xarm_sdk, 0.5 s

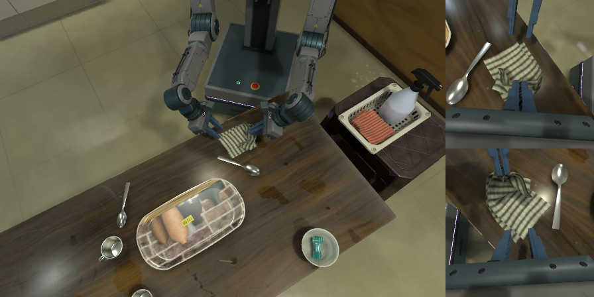R 647 -8 548, -2 58 -81, 100 5 1, 28. L 619 117 562, 10 -60 -79, -99 -17 0, 2. Camera 1104 171 1418, -41 -15 -90, -28 96 -3
right.set_servo_cartesian([647.4, -8.0, 548.2, 179.2, -35.5, 93.4])
right.set_gripper_position(217)
left.set_servo_cartesian([619.3, 117.1, 562.2, 179.7, -37.8, -79.9])
left.set_gripper_position(19)

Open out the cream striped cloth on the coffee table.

right.set_servo_cartesian([653.2, 12.3, 537.2, 179.2, -31.1, 113.5])
right.set_gripper_position(170)
left.set_servo_cartesian([619.4, 117.4, 562.0, 179.7, -37.8, -80.0])
left.set_gripper_position(0)
